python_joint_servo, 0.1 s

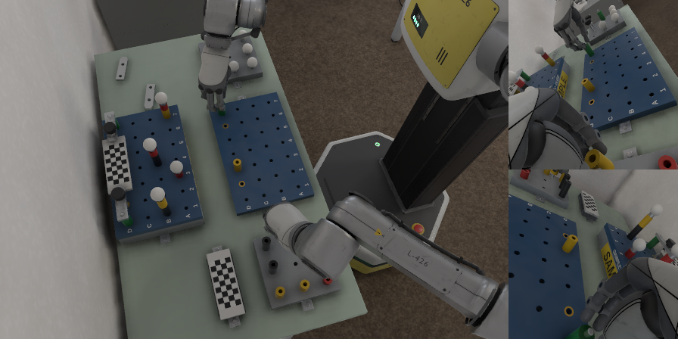R joints 44 56 -58 121 59 -54 10, 570 -133 71, 1 0 -100, 50 87 0, 22, tips 15 30 134, 26 68 136, 6 68 136, -11 45 64. L joints 38 77 -51 126 89 -47 -21, 515 270 98, 0 0 -100, -33 94 0, 13, tips 16 -35 134, 26 -65 136, 6 -63 135, -11 -44 65. Torso joints 729. Base. Camera 656 526 946, -12 -44 -89, -96 26 0
right.servo_j([0.767, 0.970, -1.010, 2.105, 1.031, -0.934, 0.181])
right.gripper.move(0.022)
right.move_thumb(0.015, 0.030, 0.134)
right.move_index(0.026, 0.068, 0.136)
right.move_middle(0.006, 0.068, 0.136)
right.move_ring(-0.011, 0.045, 0.064)
left.servo_j([0.664, 1.351, -0.884, 2.192, 1.549, -0.825, -0.371])
left.gripper.move(0.013)
left.move_thumb(0.016, -0.035, 0.134)
left.move_index(0.026, -0.065, 0.136)
left.move_middle(0.006, -0.063, 0.135)
left.move_ring(-0.011, -0.044, 0.065)
torso.move(0.729)
base.move(0.000, 0.000, 0.000)

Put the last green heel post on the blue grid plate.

right.servo_j([0.804, 1.037, -0.991, 2.152, 1.107, -0.941, 0.173])
right.gripper.move(0.034)
right.move_thumb(0.014, 0.026, 0.134)
right.move_index(0.026, 0.076, 0.136)
right.move_middle(0.006, 0.075, 0.136)
right.move_ring(-0.011, 0.044, 0.069)
left.servo_j([0.731, 1.232, -0.920, 2.210, 1.420, -0.881, -0.214])
left.gripper.move(0.000)
left.move_thumb(0.017, -0.040, 0.133)
left.move_index(0.025, -0.061, 0.135)
left.move_middle(0.006, -0.061, 0.135)
